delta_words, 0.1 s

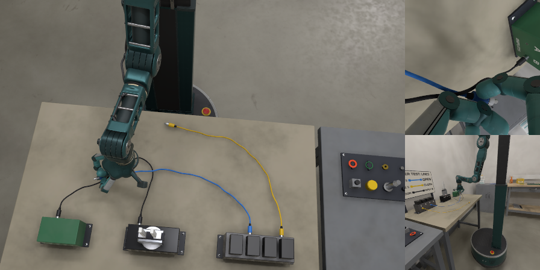R -253 1118 283, -55 81 -21, -76 -59 -28, 21, tips 0 30 104, 12 7 133, -11 7 133. Base. Camera 2020, 4 93 36, 100 -4 0

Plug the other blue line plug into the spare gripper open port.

R right 13 up 4 near 5 ccw 13 close 15t500500500i488493490m512493490 B500500500
